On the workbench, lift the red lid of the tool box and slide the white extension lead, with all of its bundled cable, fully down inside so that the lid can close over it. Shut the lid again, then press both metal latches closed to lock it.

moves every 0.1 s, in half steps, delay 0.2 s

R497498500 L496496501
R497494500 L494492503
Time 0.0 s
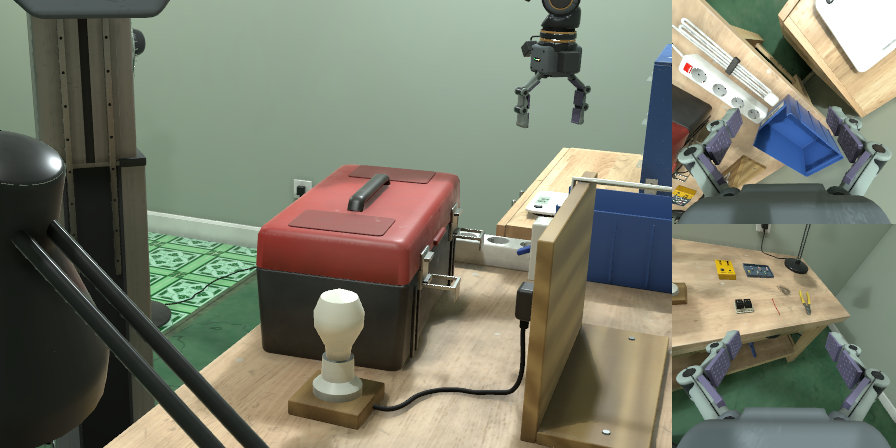C517 R400579486555540427430474434106e334562602 L597578662500600500592500538106e521495676

R497480500e503484500 L494480503e500482500
R497462503e503466500 L494460503e500464500
R497442503e501448499 L496440501e501446499
R497430503e501440499 L493426501e500436497
R496428501e501438499 L493424501e501434499
R497430500e501436499 L493426501e501432499
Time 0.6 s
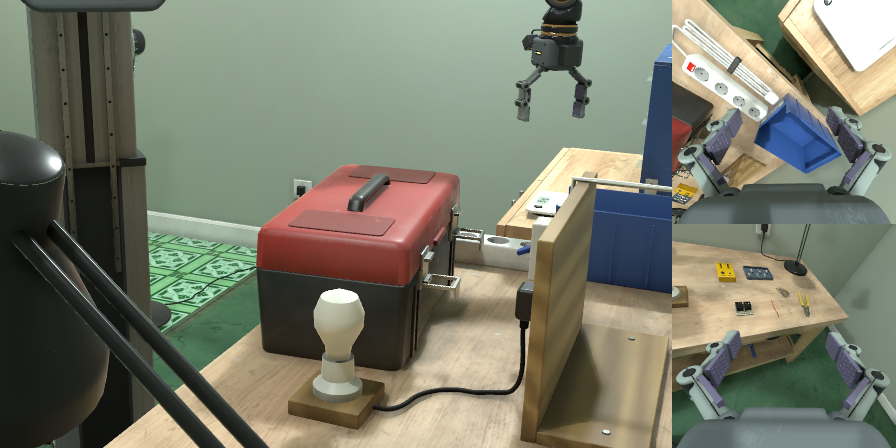C517 R400573486555540427430474434106e334556602 L598573662500600500592500538106e521489675

R497430500e501436499 L493428501e501434499
R499436501e503436500 L494434503e500436500
R499448501e504440502 L494446503e500444503
R497468503e504458502 L494464503
Le499480501
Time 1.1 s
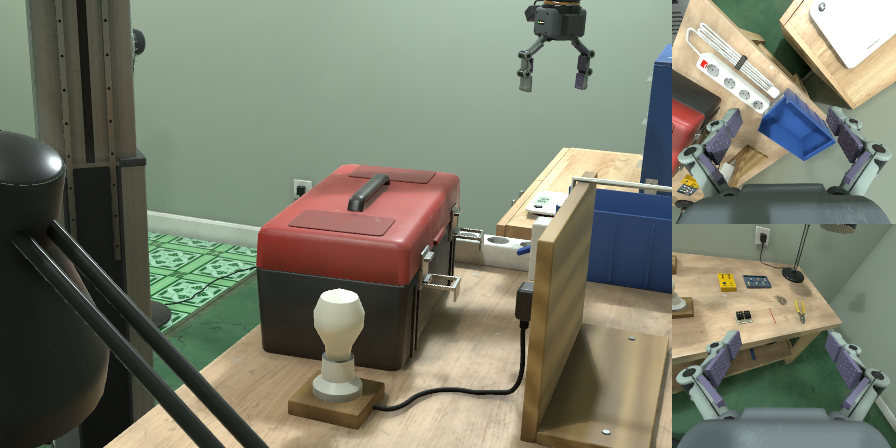C517 R400560486555540427430474433106e334544601 L597560662499600500592501538106e521476675

hold
hold
R497496500
L494496500
hold
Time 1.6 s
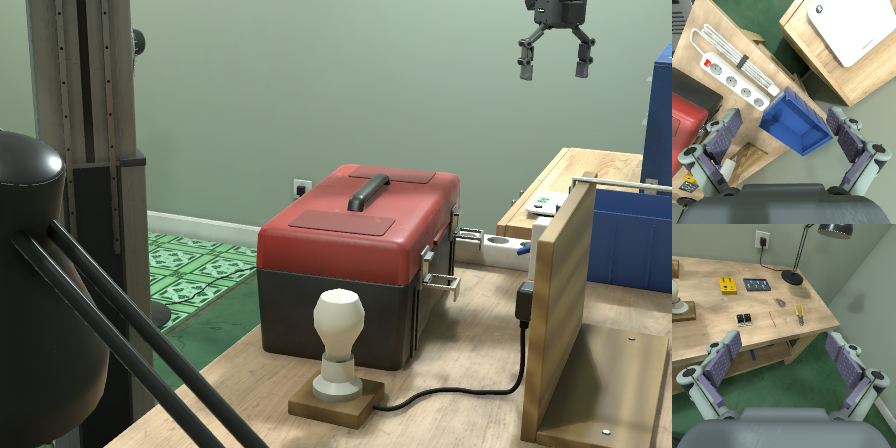C517 R400558486555540427430474433106e334541602 L597557663500600500592500538106e521474675

L492496500500498500500
L480498488500492506500
L464498474500484511500e503488494
L443502455501472518500
L428504442501462524500e501496499
L415506432502456528500e497512506
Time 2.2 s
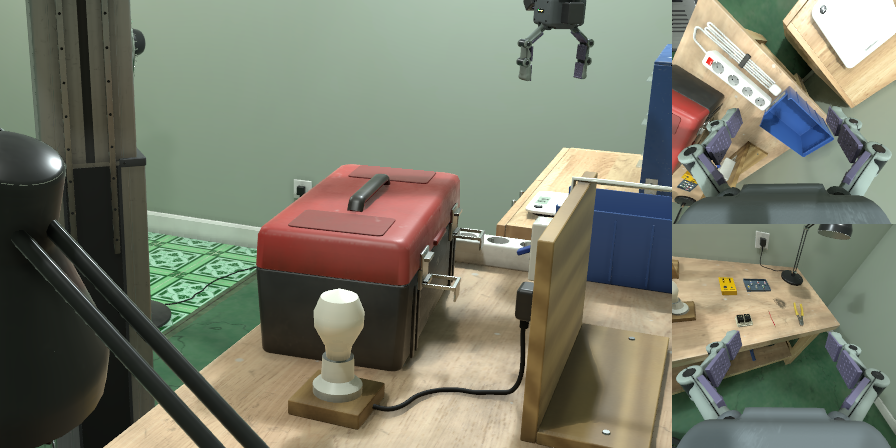C517 R400558486555540427430474434106e334541602 L595558660497600500591503542106e521473675

L411506427501454530500e494534511
L410506426502454531500e490548513
L410506426502452531500
L410506423502452531500
L410506423502452531500
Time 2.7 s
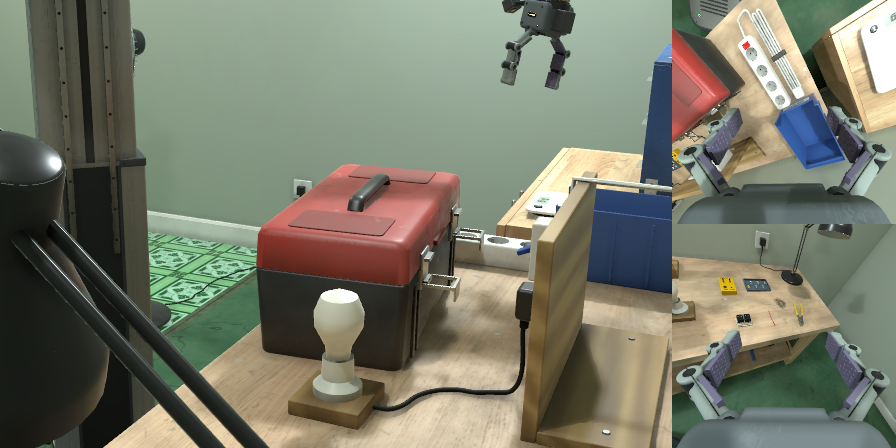C517 R400558486555540427430474434106e334541602 L581560647479598498573517566106e520478676

L411506422502454531500
L413506423502454534500
L414506425502454534500
L415506423502454534500
L417506425502454534500
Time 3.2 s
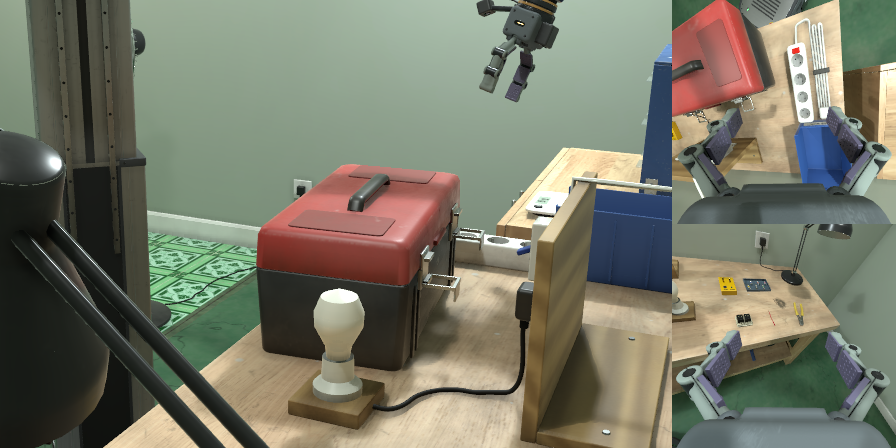C517 R400558486555540427430474434106e334541602 L565561632462592491545527585106e519486676

L420506425502454534500
L421506426502454534500
L424508426504454533500
L428508428504454533500
L428508428503454535490
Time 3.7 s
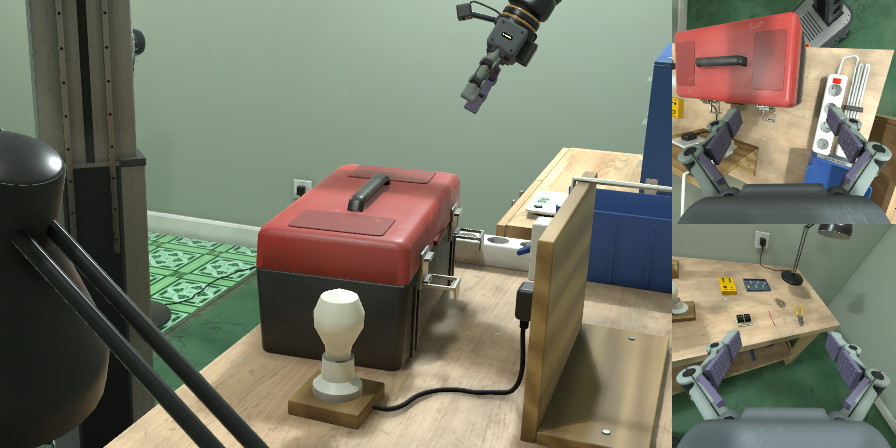C517 R400558486555540427430474434106e334541602 L551563618447582479512531594106e517493676

L432508429503454535500
L434506431503454535480
L435506432502454534500
L436506434504454533484
L441506435504454533500
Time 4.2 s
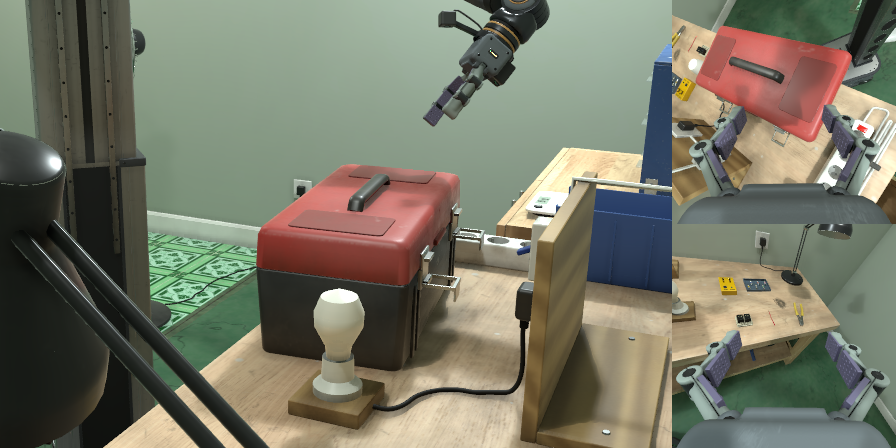C517 R400558486555540427430474434106e334541602 L538565604439571464477527593086e514500675

L442506436505454534484
L445508439503454535500
L446508441503454535485
L449508444504454533500
L452508447504452533484
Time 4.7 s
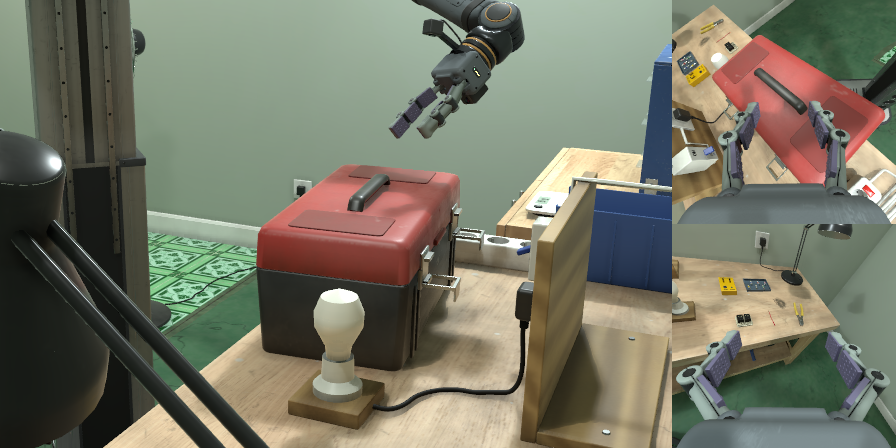C517 R400558486555540427430474434106e335541602 L527567592438558448446516582064e511505677

L456510451504452533500
L457512455504452533500
L463512458504452533500
L465514461505452531500
L471516467505452531500
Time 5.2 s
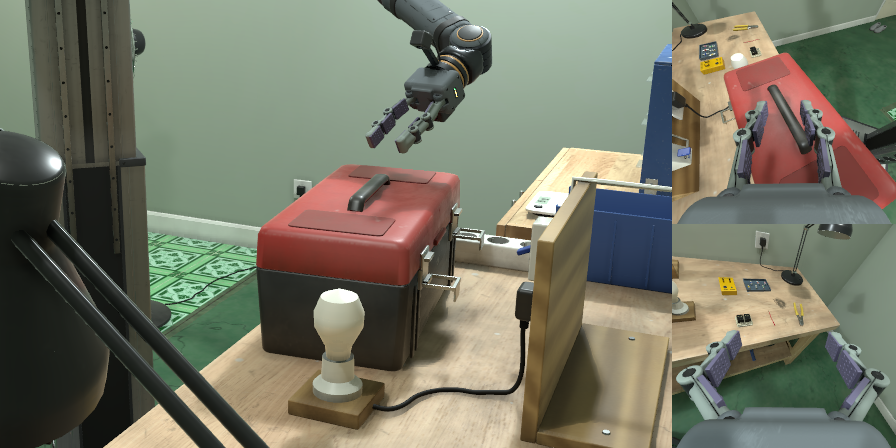C517 R400558486555540427430474434106e335541602 L519569581445547431422499562044e506509681

L475516471505454528500
L481516480505458526500
L486514486504464521500
L490510493503474514500
hold
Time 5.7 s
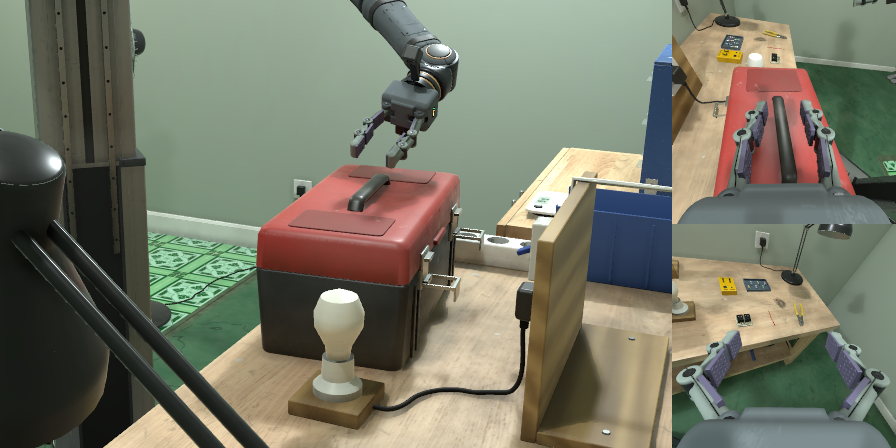C517 R400558486555540427430474434106e335541602 L514573575459540418409481537044e501512685

hold
hold
hold
hold
hold
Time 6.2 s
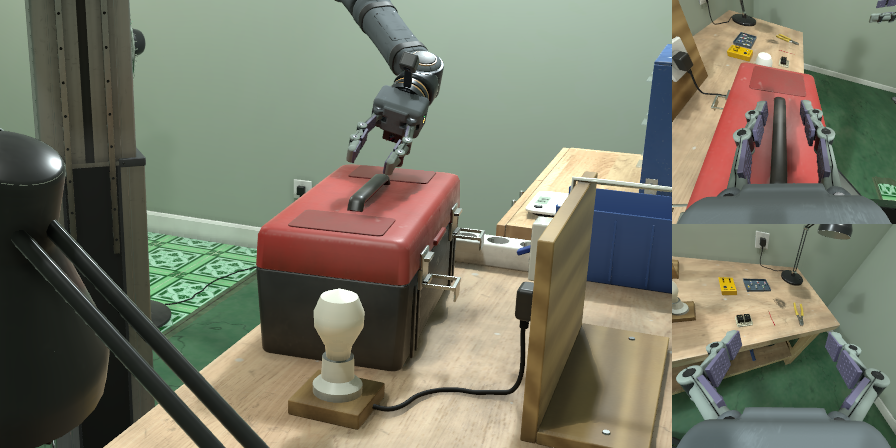C517 R400558486555540427430474434106e335541602 L514574574464539415407476528044e500513686

hold
L496496504
hold
hold
L497496503
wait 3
L495514491499500490500
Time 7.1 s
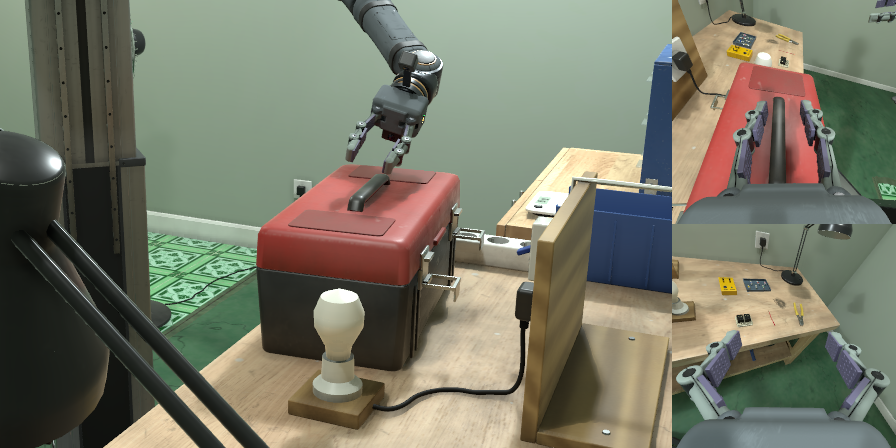C517 R400558486555540427430474434106e335541602 L513574575464539415407476528044e501512686

L491532481496500482500
L486550474495500477500
L484556474495500480500
L485546481
L489532488
L493516496
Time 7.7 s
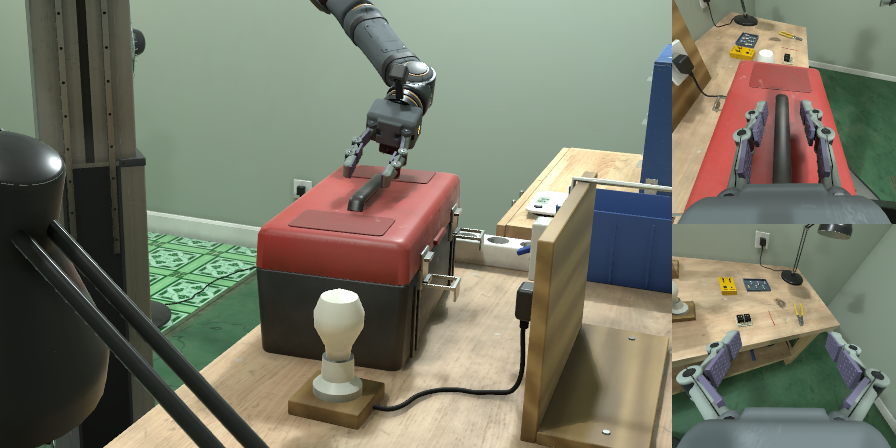C517 R400558486555540427430474434106e335541602 L512581571468540414405486529044e493522682

hold
hold
L499498501500500500460
L499498501500500500460
L499498501500500500460
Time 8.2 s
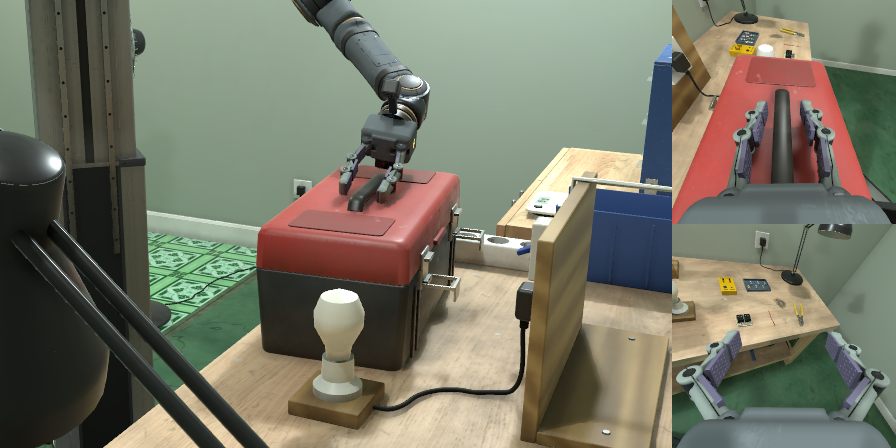C517 R400558486555540427430474434106e335541602 L511584570469540414405488529044e492524681

hold
L499498501500500500465
hold
hold
hold
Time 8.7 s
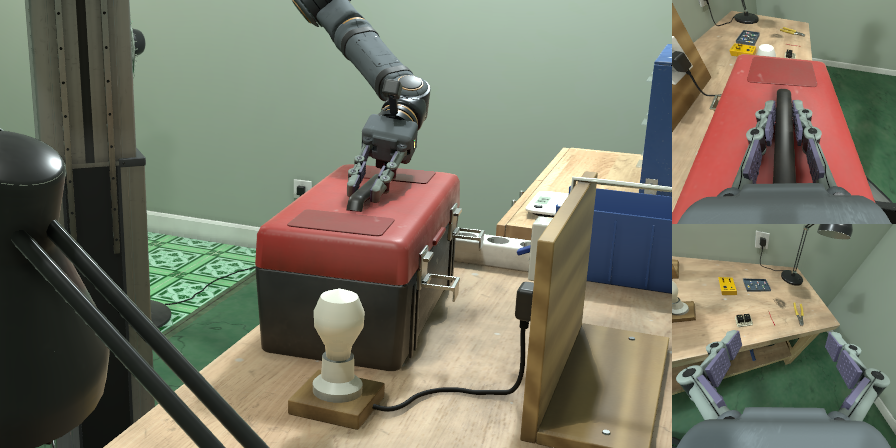C517 R400558486555540427430474433106e335541602 L511584570469540414405488529022e492524681

L494496503
L491490503499500493500
L486482505496500484500
L473470509491500470500
L464460512488500459500
L456456515485502453500
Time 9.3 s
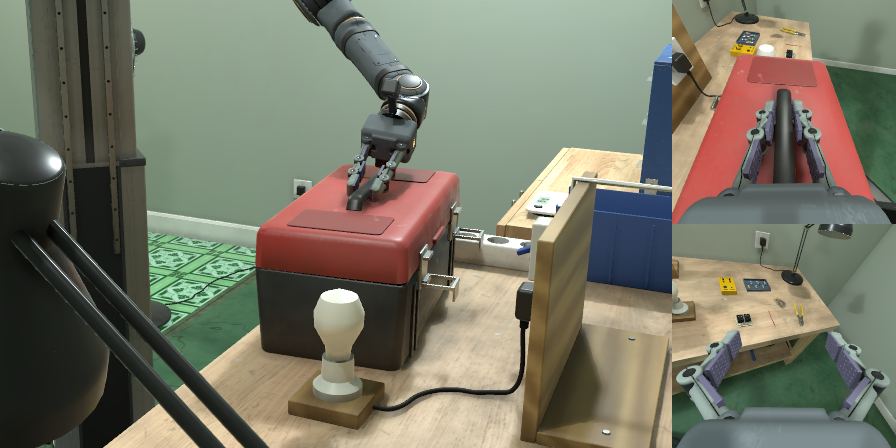C517 R400558486555540427430474433106e335541602 L511583570470541414405492529022e492522684

L452456516486502450500
L447458517486502450500
L444462517484502452500
L442466517484502452500
L440470518484504452500
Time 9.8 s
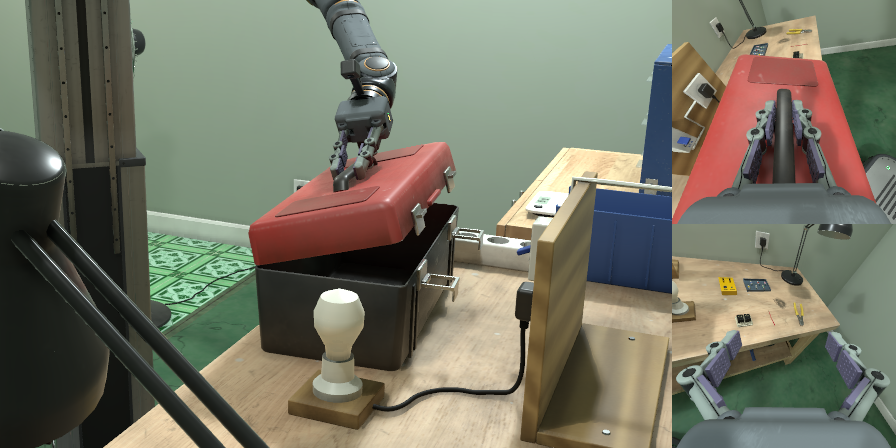C517 R400558486555540427430474433106e334541602 L503576572484540410407525527022e492514694

L440474518485504453500
L443478519487504454500
L443482519487502457500
L443486519485502456500
L440490518485502456500
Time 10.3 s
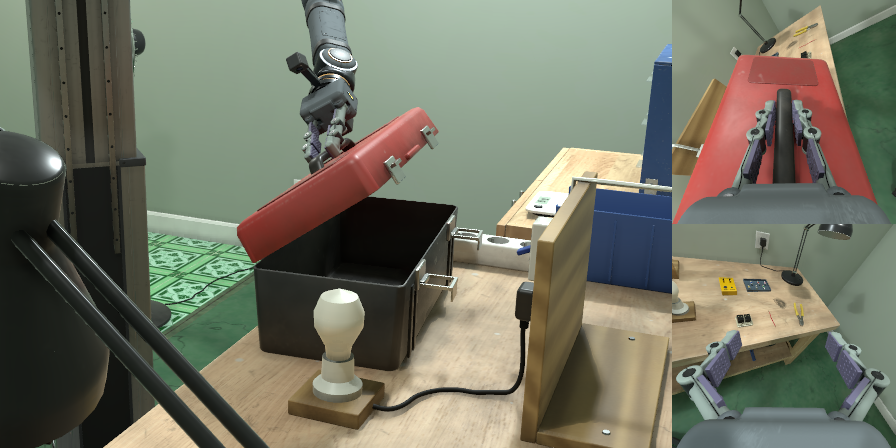C517 R400558486555540427430474433106e335541602 L494571575496534406421556524022e483515701

L439494520484502454500
L437498521485502453500
L437504521484502452500
L439508520484502452500
L440512521486502450500
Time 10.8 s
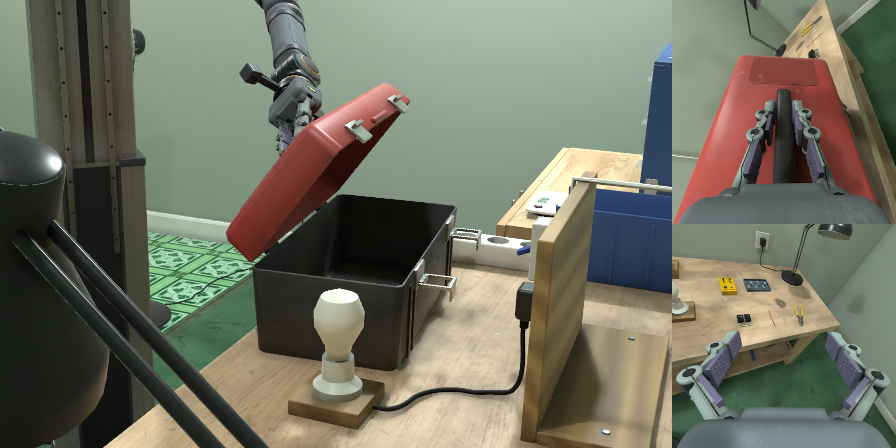C517 R400558486555540427430474434106e335541602 L483570578505525403442580517022e462521705

L442518520487502452500
L444522520487502452500
L446526519485502453500
L447530517485502453500
L450534517485502453500
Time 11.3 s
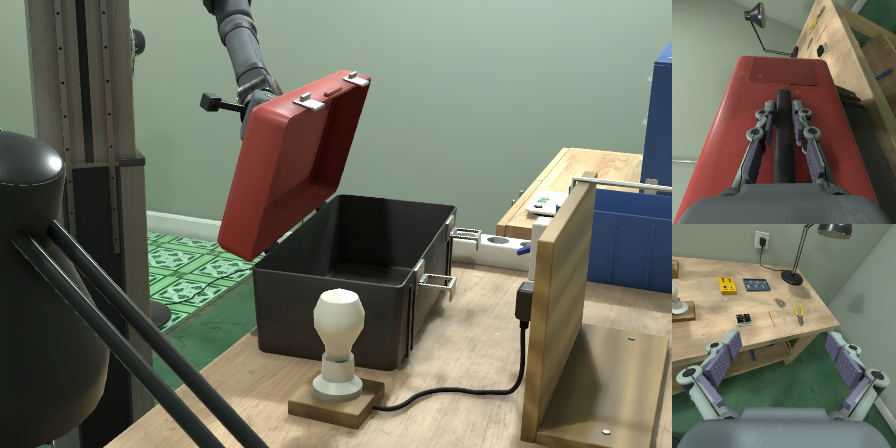C517 R400558486555540427430474434106e335541602 L472573582511511401473596508022e442524702

L453536517487500454500
L460534513490500460500
L469530511492500469500
L480522508496500479500
L486516505497502486500
